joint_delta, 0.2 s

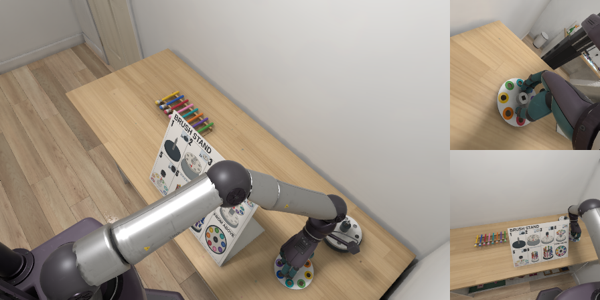R joints 11 78 -20 50 5 88 154, 535 -230 861, 0 0 -100, -100 -5 0, 42, tips 15 18 125, 24 75 125, 6 75 125, -10 40 66, -21 39 60. Torso joints 780. Base. Camera 169 -339 1836, 39 48 -79, 78 -63 0

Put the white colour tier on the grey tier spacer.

R500500500500500500500490t500506499i500495500m500496500r500500500l501500499
